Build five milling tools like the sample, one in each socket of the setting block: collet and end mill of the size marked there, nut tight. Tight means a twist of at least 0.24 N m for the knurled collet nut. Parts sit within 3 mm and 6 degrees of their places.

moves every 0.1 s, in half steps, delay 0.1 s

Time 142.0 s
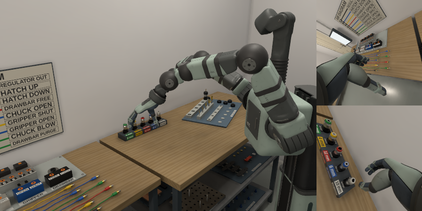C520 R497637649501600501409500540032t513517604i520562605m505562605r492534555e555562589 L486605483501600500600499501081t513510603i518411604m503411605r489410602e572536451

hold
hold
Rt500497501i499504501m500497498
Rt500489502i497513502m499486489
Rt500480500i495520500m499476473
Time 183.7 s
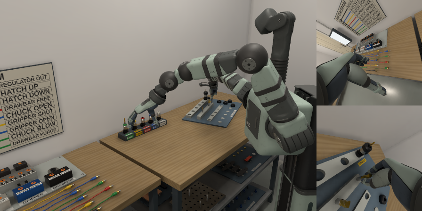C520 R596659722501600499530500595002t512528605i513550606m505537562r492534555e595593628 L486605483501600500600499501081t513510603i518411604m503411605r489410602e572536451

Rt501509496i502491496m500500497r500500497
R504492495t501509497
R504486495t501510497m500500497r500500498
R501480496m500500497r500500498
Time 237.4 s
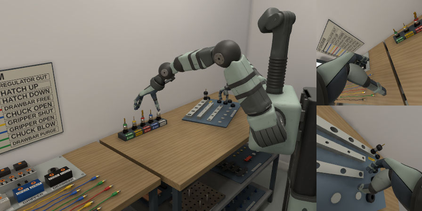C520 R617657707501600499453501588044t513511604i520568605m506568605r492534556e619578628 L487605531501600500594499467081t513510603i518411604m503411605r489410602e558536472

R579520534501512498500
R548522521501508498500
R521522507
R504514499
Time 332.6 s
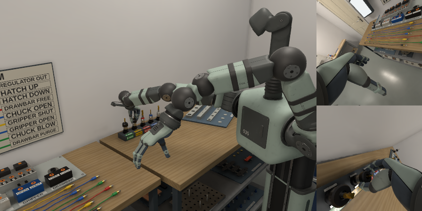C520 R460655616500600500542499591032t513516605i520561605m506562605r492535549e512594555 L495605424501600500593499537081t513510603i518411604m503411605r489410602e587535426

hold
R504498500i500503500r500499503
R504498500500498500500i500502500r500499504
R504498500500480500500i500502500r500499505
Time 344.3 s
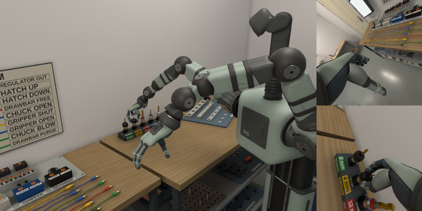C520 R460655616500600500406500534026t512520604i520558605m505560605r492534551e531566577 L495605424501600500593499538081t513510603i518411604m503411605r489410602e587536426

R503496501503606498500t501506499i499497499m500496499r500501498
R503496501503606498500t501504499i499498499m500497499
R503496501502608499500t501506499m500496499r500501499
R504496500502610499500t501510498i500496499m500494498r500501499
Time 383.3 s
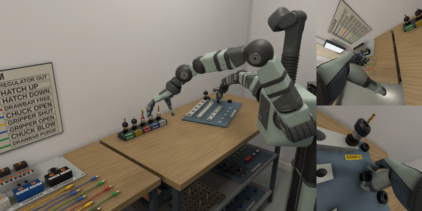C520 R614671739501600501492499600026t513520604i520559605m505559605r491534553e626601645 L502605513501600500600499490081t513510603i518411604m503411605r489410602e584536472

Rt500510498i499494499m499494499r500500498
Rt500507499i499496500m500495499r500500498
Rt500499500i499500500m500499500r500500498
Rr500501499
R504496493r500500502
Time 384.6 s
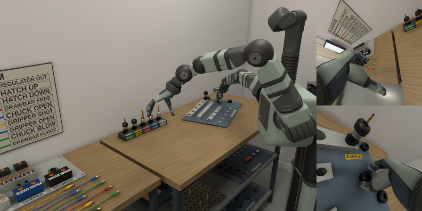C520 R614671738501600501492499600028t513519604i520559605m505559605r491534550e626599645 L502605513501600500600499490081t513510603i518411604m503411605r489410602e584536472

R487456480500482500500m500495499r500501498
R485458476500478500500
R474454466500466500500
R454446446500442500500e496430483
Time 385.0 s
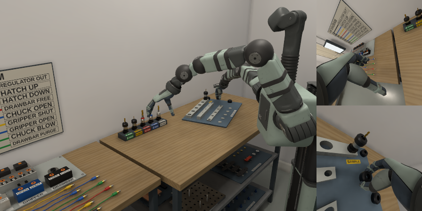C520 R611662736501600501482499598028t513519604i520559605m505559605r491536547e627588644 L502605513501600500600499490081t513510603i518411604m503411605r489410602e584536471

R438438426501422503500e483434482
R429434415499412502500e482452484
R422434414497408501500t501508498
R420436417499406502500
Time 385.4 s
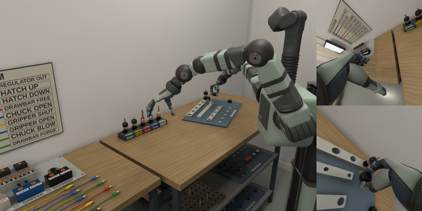C520 R599651723500600501437499578028t513519604i520559605m505559605r491536547e625574641 L502605513501600500600499490081t513510603i518411604m503411605r489410602e584536472

R425438420499410502500
R431444426499416502500t500510498m500495498
R443452437500428500500t500512498i500495499m500494498
R460464455500448500500t500513498i499494499
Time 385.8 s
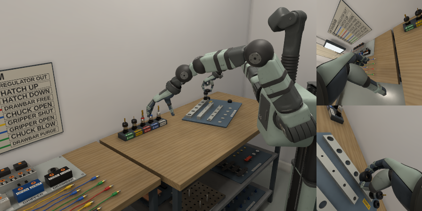C520 R583638707500600501403499525028t513519604i520559605m505559605r491536547e626573640 L502605513501600500600499490081t513510603i518411604m503411605r489410602e584536472

R476478470499470502500
R491490485499488502500t501511498i499495499
Rt501509498i500497499m500495498
Rt500506499i500498500m500497499
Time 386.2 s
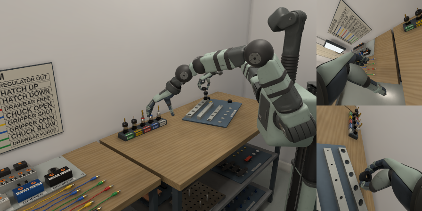C520 R577634701499600501400499500027t513519605i520559605m505559605r491536547e626576641 L502605513501600500600499490081t513510603i518411604m503411605r489410602e584536472

Rt500505499r500500501
Rt500504499m500497499r500500502
Ri500498499m500497499r500499502
Rt500504499m500498499r500499502
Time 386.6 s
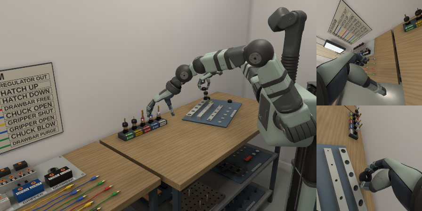C520 R577634701499600500400499500029t513518605i520559606m505559605r491536548e626576641 L502605513501600500600499490081t513510603i518411604m503411605r489410602e584536472

R501498498t500506499m500497499
Rt500510498i499496499m500495498
Rt501515497i499494499m500493498r500501499
Rt501517496i499493499m500492498r500501498
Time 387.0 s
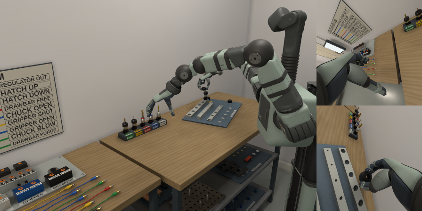C520 R577634701499600500400499500028t513518604i520559605m505559605r491535550e626577642 L502605513501600500600499490081t513510603i518411604m503411605r489410602e584536472

R503496495t501516496
Rt501514497r500501498 B503502507
Rt501511498i499495499m499493498 B508505520
Rt501509498i499496499m499495498 B514510535
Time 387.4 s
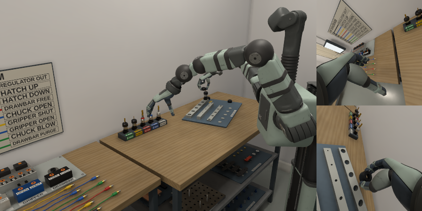C520 R576634701499600500400499500027t513520604i521559605m506559605r491536548e625576641 L502605512501600500600499491081t513510603i518411604m503411605r489410602e584536471

Rt501507499i499497500m500496499 B519514549
Rt500505499i499498500m500497499r500499501 B524518561
Rt500504499 B526520569
Rt500504499i500498499m500498499r500499502 B528522574
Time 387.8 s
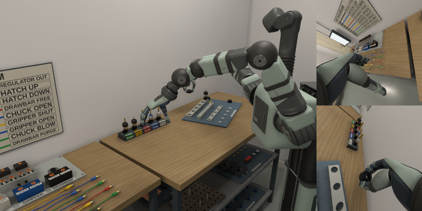C520 R544634685499600500401499486028t513519605i520560606m505559605r491536547e601576633 L496605488501600500600499504081t513510603i518411604m503411605r489410602e583536458

Rt500503499r500499503 B528522575
Rt500506499m500497499 B527521571
Rt500510498i499496499m500495498r500500501 B525519565
Rt500515497i499493499m500493498r500501499 B521516555
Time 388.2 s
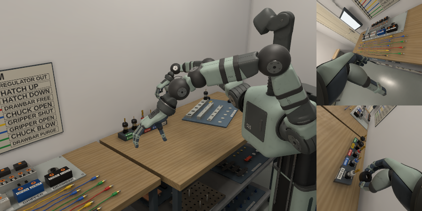C520 R499634651499600500406500466029t513518604i520559605m505559605r491535550e566576612 L493605448501600500597499525081t513510603i518411604m503411605r489410602e585536438

Rt501518495i499492498m500491497r500501498 B516512542
Rt501517496 B510508528
Rt501514497i499493499m500492498r500501498 B504503512
Rt501513497i499494499m500493498
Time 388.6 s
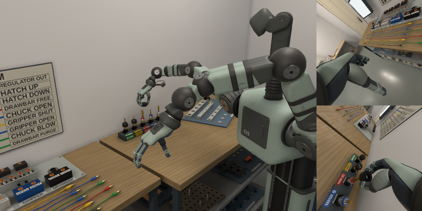C520 R475634626500600500411500454027t513520604i520559605m505559605r491536549e547577597 L495605424501600501593499537081t513510603i518411604m503411605r489410602e588536427

Rt501512497i499495499m500494498
R502498499t500509498i499496499m500495498r500500499
Rt500507499i499497500m500496499
Rt500506499r500499500
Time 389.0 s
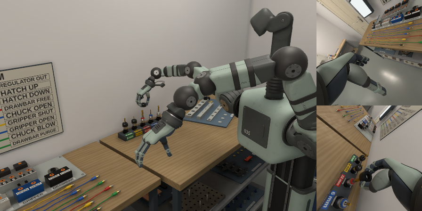C520 R475634627499600500411499454027t512519604i520559605m505559605r491536547e546577596 L496604425501600500593499538081t513510603i518411604m503411605r489410602e588536426

Rr500499501
Rt500506499i500498499m501497499
Rt500505499r500500502
Rt500504499i500499499m500498499r500499502
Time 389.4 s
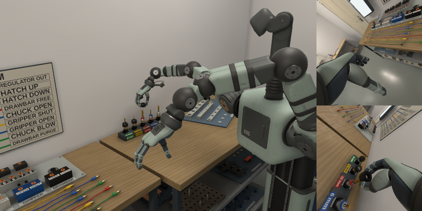C520 R474634626499600500411499453028t512519604i520559606m505559605r491535548e546577596 L496605424501600501593499538081t513510603i518411604m503411605r489410602e588536426

Rt500505499i499498499m500497499r500499502
R496500497500494500500t501509499i499496500m500495499
R488504507502484499500t501513497i499494499m500493498r500501499
R488510516500480500500t501517496i499492499m500491498
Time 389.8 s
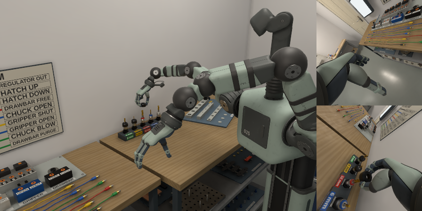C520 R474634626499600500412499452028t512519604i520559605m505559605r491535550e546578597 L496605424501600500593499538081t513510603i518411604m503411605r489410602e588536426

R496516514498486501500t501513497i499494499m500493498r500501498
R500516504499492503500t501510498i499495499m500494498
R503508496501496502500t500507498i499497499m500496498
Rt500505499i499498499m500497499
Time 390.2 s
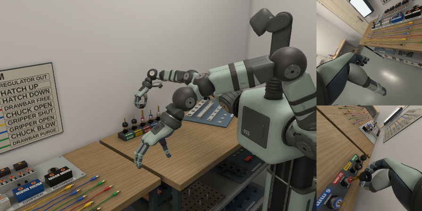C520 R472638629499600499418499443027t513519604i520559606m505559605r491536548e544588599 L496605425501600500593499538081t513510603i518411604m503411605r489410602e588536426

Rt500505499r500500501
Rt500508499i500497500m500496499
Rt501512498i500495499m500494498
Rt501513497i499494499r500500499
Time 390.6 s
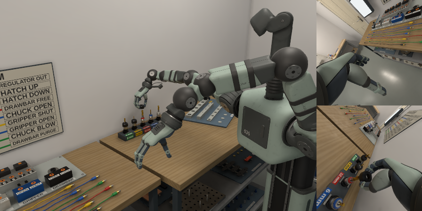C520 R472638629499600500418499443028t513519604i520559605m505559605r491536549e544589598 L496605424501600500593499538081t513510603i518411604m503411605r489410602e588536426

Rt500510498i499495499
R505496497t500508498i499496499m500495498
Rt500507499i499497500m500496499
Rt500507499
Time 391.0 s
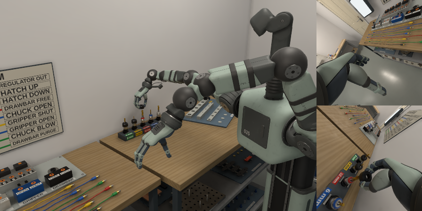C520 R472638629499600500418499443028t513519604i520559605m505559605r491536548e544589598 L496605424501600500593499538081t513510603i518411604m503411605r489410602e588536426

hold
Rt500506499
Rt500505499i500498499m500497499r500500501
Rt500504499m500498499r500499502
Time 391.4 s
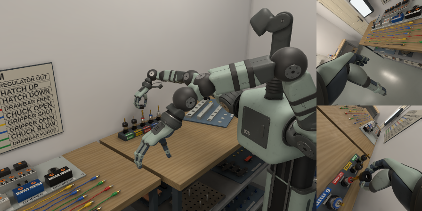C520 R472638629499600500418499443028t513519605i520559606m505559605r491536548e544589598 L496605424501600500593499538081t513510603i518411604m503411605r489410602e588536426

Rt500503499i500499499r500499503
R506496494t500505499
Rt501509498i499496499m500495499
Rt501515497i499493499m500493498r500500499
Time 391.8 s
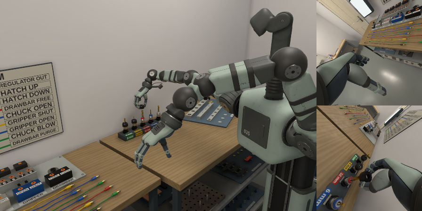C520 R472638628499600500418499443028t513519604i520560605m505559605r491535551e544588598 L496605424501600500593499538081t513510603i518411604m503411605r489410602e588536426

Rt501519495i499491498m500490497r500501498
Rm500491497
R507502496t501515497i499493499m500492498r500501498
R510512490t501512497i499494499m500493498
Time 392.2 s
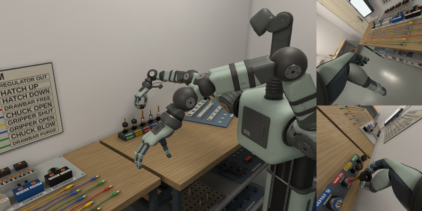C520 R472638628499600500418499443027t512520604i520559605m505559605r491536549e544588598 L496605424501600500593499538081t513510603i518411604m503411605r489410602e588536426

R514520488t501511498i499495499m500494498
R510524490t501508498i499496499m500495498r500500499
R506520494t500506499i499497500m500496499
R505510497t500505499i499498499m500497499r500500501
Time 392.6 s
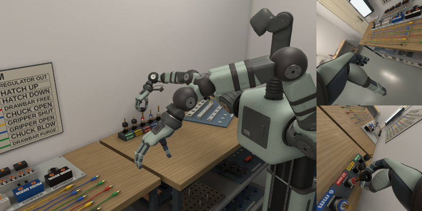C520 R473643627499600500418499443028t513519604i520559605m505559605r491536547e545589599 L496605424501600500593499538081t513510603i518411604m503411605r489410602e588536426

Rr500499502
hold
Rt500508499i500497500m500496499
R505498497t500512497i499494499m500494498
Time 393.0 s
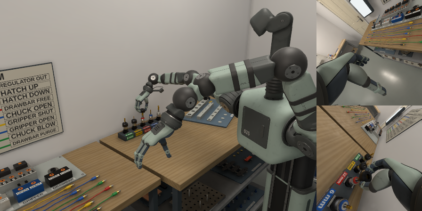C520 R473644627499600500418499443028t513519604i520560605m505559605r491535549e545589599 L496605424501600500593499538081t513510603i518411604m503411605r489410602e588536426

Rt501514497m500493498r500501499
Rt501512497m500494498
Rt501510498i499495499r500501498
Rt500509498
Rm500495498
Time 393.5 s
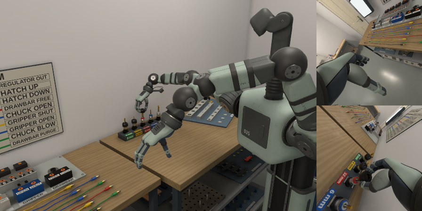C520 R473644627499600500418499443027t513519604i520559605m505559605r491536548e545589599 L496605424501600500593499538081t513510603i518411604m503411605r489410602e588536426

Ri500496499
R505498497
R504502495
R504506495t501511498i499495500m500494499
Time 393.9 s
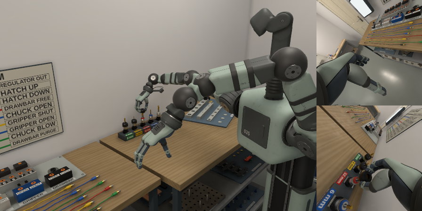C520 R473644627499600500418499443027t512519604i520559605m505559605r491536547e545589599 L496605424501600500593499538081t513510603i518411604m503411605r489410602e588536426

Ri499495499
Rm500494498
Rt500508498i499496499m500495498
Rt500507499i499497500m500496499
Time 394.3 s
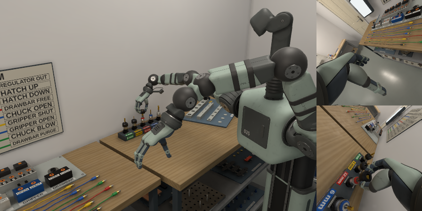C520 R473645627499600500418499443027t512519604i520559605m505559605r491536547e545589599 L496605424501600500593499538081t513510603i518411604m503411605r489410602e588536426

Rt500506499i499498500r500499501
hold
Rt500506499m501497499r500499502
Rt500505499
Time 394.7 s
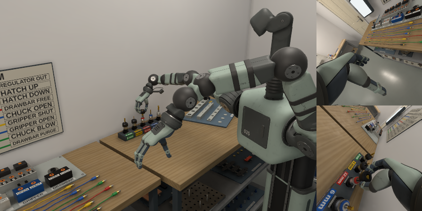C520 R473645627499600500418499443028t512519604i520559606m505559605r491535548e545589599 L496605424501600500593499538081t513510603i518411604m503411605r489410602e588536426

Rt500504499i500498499m500498499r500500502
Rr500500502
Rt500505499m500497499
R503502498t501510498i499496499m500495498
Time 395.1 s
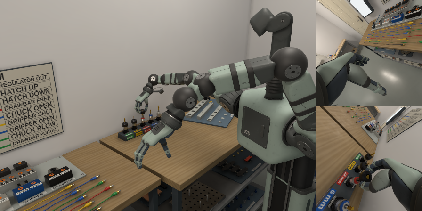C520 R473645627499600500418499443029t512518604i520559605m505559605r491535550e545589599 L496605424501600500593499538081t513510603i518411604m503411605r489410602e588536426

R504516500t501515497i499494499m500493498r500500499
R504530500t501517496i499492499m500492498r500501498
R503536498
R503534496t501513497i499493499r500501498
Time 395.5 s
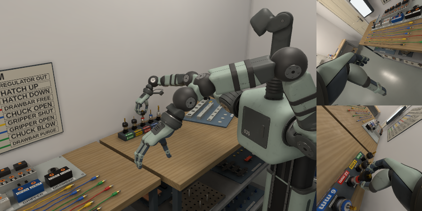C520 R473649627499600500418499443027t513520604i520559605m505559605r491535549e545591599 L496605424501600500593499538081t513510603i518411604m503411605r489410602e588536426

R504526495t501510498i499495499m500494498
R505516497t500508499i499496499m500496499
R505506497t500506499i499497499
Rt500505499i500499499m500498499r500499501
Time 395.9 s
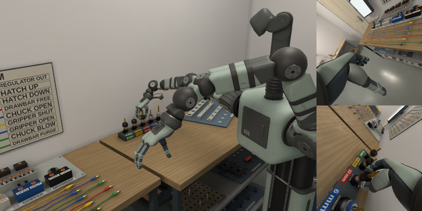C520 R473655627499600500418499443027t512519604i520559606m505559605r491536548e544593599 L496605424501600500593499538081t513510603i518411604m503411605r489410602e588536426

Rt500504499i500499500r500499502
Rt501505499
R503500498500506500500t501510498i499496499m500496499
R505500497500518500500t501514497i499494499m500494499
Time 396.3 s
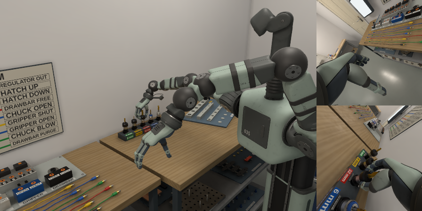C520 R473655627499600500418499443029t512518604i520559605m505559605r491535549e544593599 L496605424501600500593499538081t513510603i518411604m503411605r489410602e588536426

R504498495500534500500t501515496i499493498m500493498r500500499
R504498495499552498500r500501498
R504496495499564498500t502514497i499495499m500494498
R503496498500584500500e475400443
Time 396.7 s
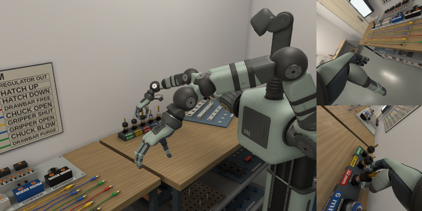C520 R472655627499600500407499462027t511519604i520558605m505558605r491536548e542584596 L496605424501600500593499538081t513510603i518411604m503411605r489410602e588536426

R503496498502604499500
R505496497502616499500t504513497r500500499
R505496497502618499500t504512498
R503496498501618497500t503511498i499495499m500495498
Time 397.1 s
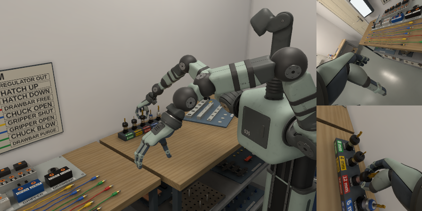C520 R472655627499600500405499530027t511519604i520559605m505559605r491536547e537564582 L496605424501600500593499538081t513510603i518411604m503411605r489410602e588536426

R503496498501618497500t502510498
R503496498502618499500t502509498i499495499m500495499
R503496498502620499500
R503496498502616499500
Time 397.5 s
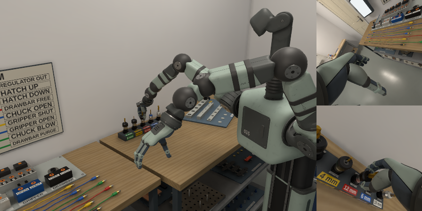C520 R472655627500600500458500591027t513519604i520559605m505559605r491536547e528563568 L496605424501600500593499538081t513510603i518411604m503411605r489410602e588536426

R503496498502610499500i499495499
R503496498502598499500t501508498i499496499
R503496498500584500500t500508499m500496499
R503496498500560500500t500504499i500498499m500498499
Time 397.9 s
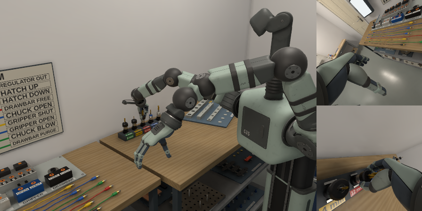C520 R472655627501600501541499591028t513519604i520559605m505559605r491536547e516586562 L496605424501600500593499538081t513510603i518411604m503411605r489410602e588536426

R505496497500534500500t501500500i501500500m500501500
R505494497500514500500t501500500i500501500
R505494497t501500500i500501500m500501500
Rt501500500i499501500m500501500
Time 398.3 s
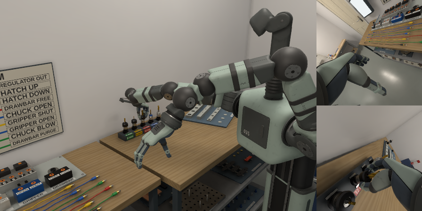C520 R472655627501600500561499580030t512517604i521560605m505560605r491536547e515594563 L496605424501600500593499538081t513510603i518411604m503411605r489410602e588536426

R503498498500500500500t501499500i500502500m500502500
R503498498t500495500i500505500m500505500
Ri500505500m500506500r500499504
Rm500504500r500497505
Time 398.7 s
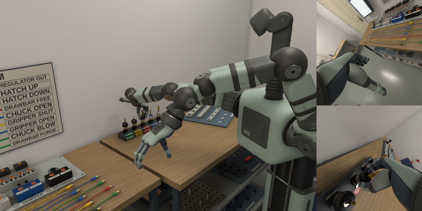C520 R472654627501600500561499579037t513514604i520564605m505563605r491536547e515595563 L496605424501600500593499538081t513510603i518411604m503411605r489410602e588536426

R505498497500496500500t500499500r500498506
R503498498500474500500r500499505
R503498501498446501500
R503496498501422502500
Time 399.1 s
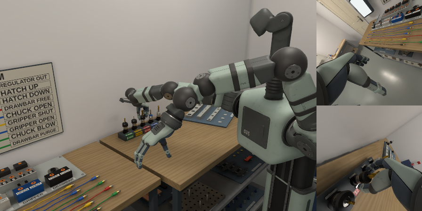C520 R472655627501600500555499583041t513512604i520566605m505566605r491534553e515592562 L496605424501600500593499538081t513510603i518411604m503411605r489410602e588536426

R505496497501408502500r500500501
R504496495501398502500e552402528
R503498498498388501500
R503498498498384501500
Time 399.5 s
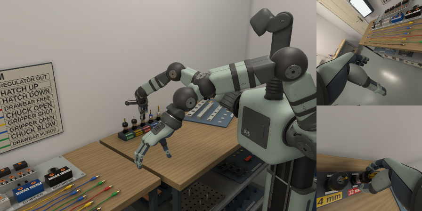C520 R472654627501600501495499600041t513512604i520566605m505566605r491534555e523569566 L496605424501600501593499538081t513510603i518411604m503411605r489410602e588536426

R504498500499382503500
R504498500499380503500
R504498500499382503500
R503498501499382503500
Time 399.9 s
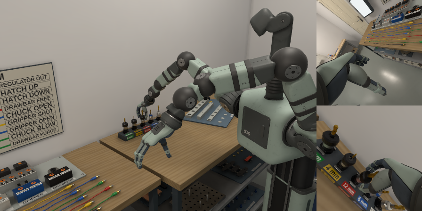C520 R472654627500600501422500563041t513512604i520566605m505566605r491534555e536561578 L496605424501600500593499538081t513510603i518411604m503411605r489410602e588536426

R501500502499380503500
R503500501500388500500t500504500i500497500m500496500
R505502502500406500500t500505500i500495500m500495500
R505500502500424500500t500505500i500495500m500495500
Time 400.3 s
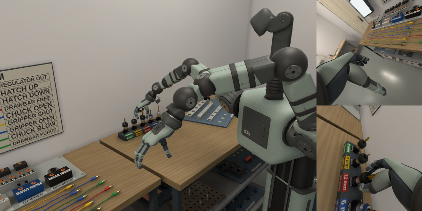C520 R472655627499600500401499485040t513513604i520566605m505565605r491534555e542574592 L496605424501600500593499538081t513510603i518411604m503411605r489410602e588536426

R506498503501444502500t499500500i500495500m500496500
R506496503501468502500t500506499i500498500m500498499
R506496499500500500500t501518496i499494499m500493498r500500498
R506496494499528498500t503532489i498486496m500486494
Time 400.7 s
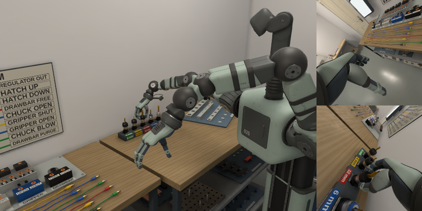C520 R472655628499600500416499445031t513516604i520560605m505560605r491534555e544592599 L496605424501600500593499538081t513510603i518411604m503411605r489410602e588536426

R503496494500552500500t503531488i498484495m500485494r500500497
R504494495500572500500t503527491m500486495e480396456
R505494497500594500500t504523493i498487497m499488496r500500498
R505494497502610499500t504517496i499492498m499491498r500500498
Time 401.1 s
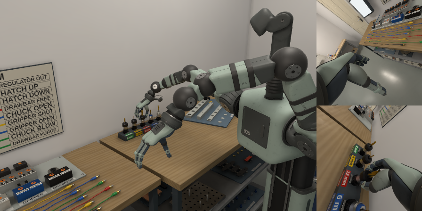C520 R472655627499600500403499475026t511520604i520559605m506558604r491534552e542578594 L496605424501600500593499538081t513510603i518411604m503411605r489410602e588536426

R503494498502616499500t504514497i499494499m500493499r500500498
R503496498502618499500t503510498i499495499m500495499r500500498
R503496498501618497500t502507499i499497500m500496499r500501498
R503496498501618497500t502505499i499497499m500497499
